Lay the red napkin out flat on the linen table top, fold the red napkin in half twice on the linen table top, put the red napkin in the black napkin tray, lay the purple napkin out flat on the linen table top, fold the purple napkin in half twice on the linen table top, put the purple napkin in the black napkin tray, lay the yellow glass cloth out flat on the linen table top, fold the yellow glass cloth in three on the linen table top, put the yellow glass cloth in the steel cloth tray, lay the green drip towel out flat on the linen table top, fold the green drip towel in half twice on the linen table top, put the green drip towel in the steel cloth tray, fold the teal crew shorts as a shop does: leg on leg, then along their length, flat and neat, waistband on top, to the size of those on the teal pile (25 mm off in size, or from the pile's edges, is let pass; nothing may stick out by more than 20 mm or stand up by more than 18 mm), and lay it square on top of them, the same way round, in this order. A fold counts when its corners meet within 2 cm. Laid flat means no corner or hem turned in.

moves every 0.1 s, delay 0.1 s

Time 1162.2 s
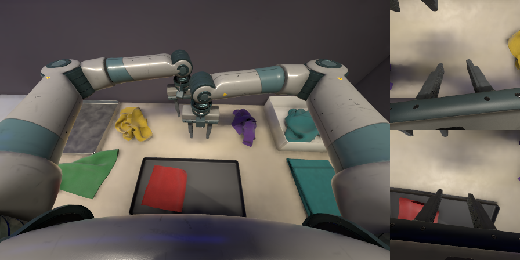C556 R505635335500600501600500497072e588565338 L486635367500600501401500487055e406566340

R539490504502500500500 L490483489500477500500
R539491504502500499505 L491484490500477500500
R538492506 L492485490499477500505
R538492507501500499504 L494486490499477500503
R537493508501500500500 L495487490499477500500
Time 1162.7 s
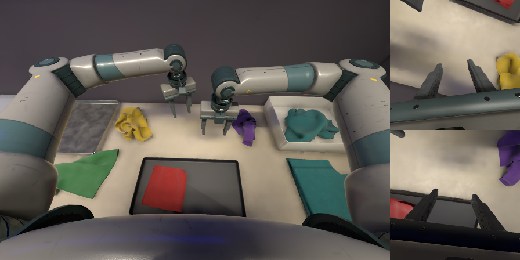C556 R521631338500600503600500497085e604562333 L482629363501600501411501455060e401564339

R537494508501500500505 L496488490500477501500
R536496509502500500500 L497489490500477501500
R535497509502500500503 L498490490500477500500
R534498510 L499491490500477500500e499495500
R534499510501500499503 L500492489500477500505
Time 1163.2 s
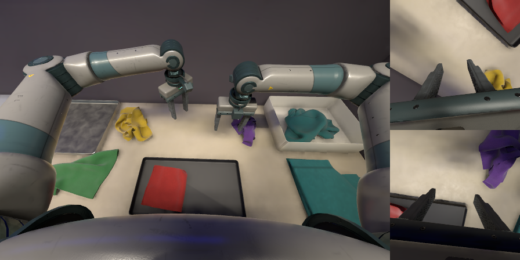C556 R536629342499600506600501497093e619560325 L481625359500600500430500428058e399563338

R533499511 L501492489500476500500
R532499512501500499503 L501493489500476500497
R532499514 L502493489500477500500
R532498515501500500503 L504493489499477500500
R532498516501500500500 L506494489499477500500
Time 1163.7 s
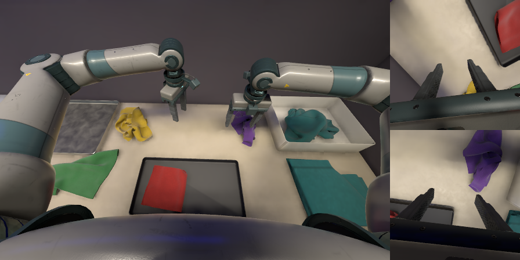C556 R550629347500600506600500497102e629559317 L482622355500600501458501409061e399561338

R531498516501500500503e517495484 L507494489500477500500
R531499517 L507495489500477500500
R529499519502500500503 L508495489500477500500
R529499520 L509495490500477500500
R527499520 L510496490500478500500
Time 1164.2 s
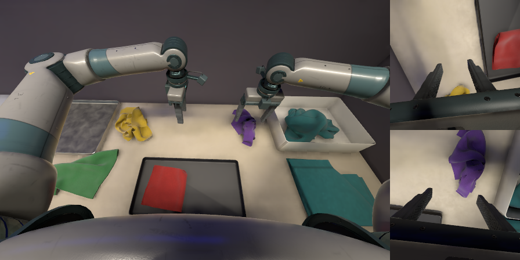C556 R562629355500600508600501497108e637557310 L485620351500600500491500400061e401561339

R523499518 L509497491500481500500
R518499514501500499500 L507498492500485500500
R511498509 L504499495500490500500
R505498504501500499505
hold
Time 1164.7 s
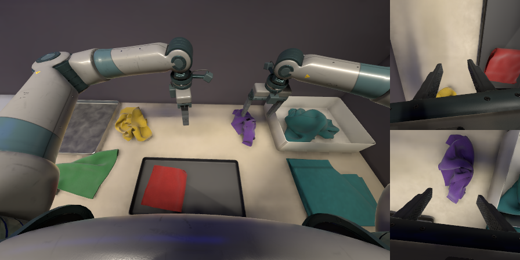C556 R571629361500600509600500497109e640557306 L488619348499600500514501401061e404561340

R499499499501500500497
hold
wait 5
R498499499 L498499499
hold
hold
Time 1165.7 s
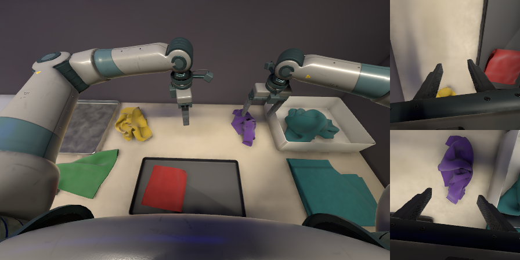C556 R571629362500600509600500497110e640557306 L488619349499600500515500401061e404561340

hold
hold
R498499499499504500497
R497501498499508500492
R495503498499514500500
R495505497499519501495
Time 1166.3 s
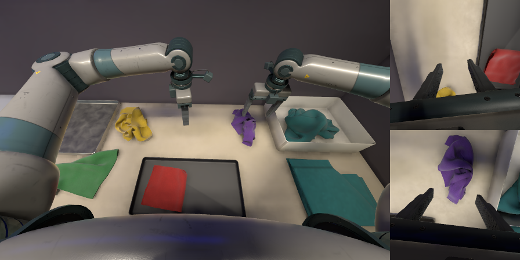C556 R570629362500600509600500494102e640557307 L488619349499600500515500401061e404561340

R495506497499522501500
R495507497498523501495
R494507497498524501500 L499499498
R494508497498524501495e494504506
R494508497498524501500
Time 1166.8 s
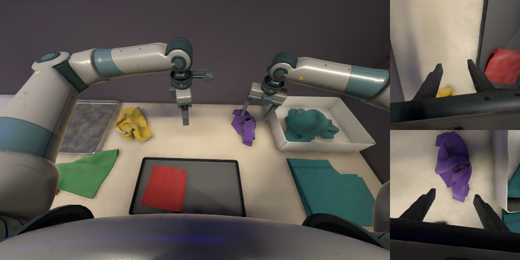C556 R569632361501600506593501464092e638559309 L488619349499600500515500401061e404561340

R494509498499523501494
R494510498499523501500
R494510498499523501495
R494509498498524501500
R494510498498524501495
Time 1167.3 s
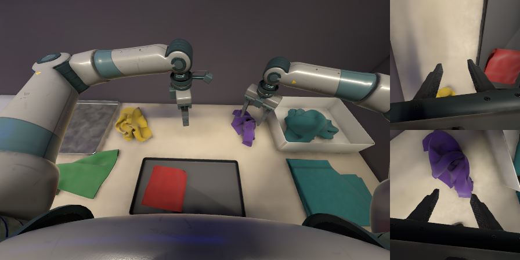C556 R566637360501600503576501435076e636562310 L488620348499600500515500401061e404562340

R494510498498523502500
R494511498499523501495
R495511499500523501500
R495512499500524501494
R494512500500524501500
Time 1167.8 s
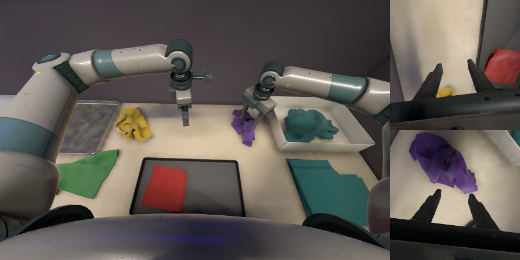C556 R564642360500600501550500413066e634566312 L488620348499600500515500401061e404562340

R494513500500524501495e495508504
R494514500501523500500
R494515500501523500494
R494515501501523500500
R495516501501524500495
